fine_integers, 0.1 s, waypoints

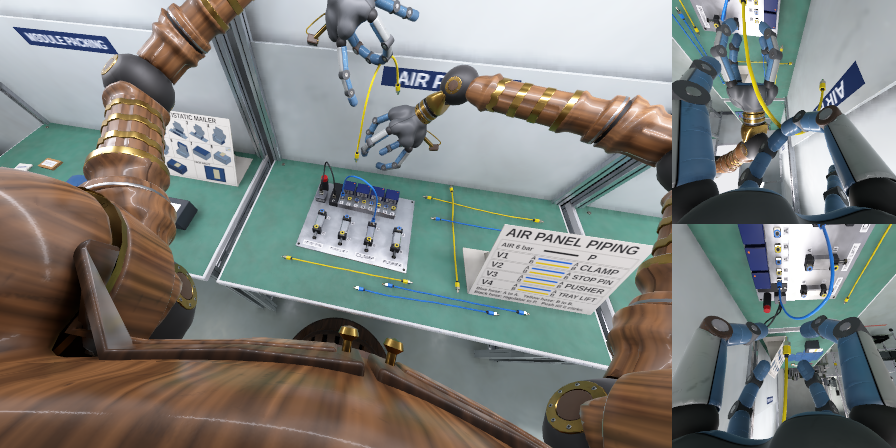R 701 42 340, -3 58 -81, -68 58 44, 69, tips 0 -44 178, 45 0 178, 0 44 178, -45 0 179. L 763 70 574, 15 -62 -77, 65 65 -40, 0, tips 0 8 164, 116 0 176, -2 -8 164, -130 0 171. Base. Camera 104 17 871, 49 13 -86, 25 -97 0
70127,4177,34028,-10481,26153,8517,6884,0,-4426,17840,4486,-40,17848,16,4418,17843,-4474,10,17853,76303,7015,57379,8604,25127,-8045,0,0,834,16423,11588,37,17637,-196,-795,16445,-12970,20,17065,0,0,0

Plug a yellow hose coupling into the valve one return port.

69878,9328,33077,-10405,26226,8451,5644,0,-3730,17837,3828,-38,17848,15,3764,17844,-3815,11,17854,76362,7115,57349,8524,25164,-8072,0,0,-1074,14641,11553,36,17653,0,1996,13652,-12939,19,17088,-4,0,0
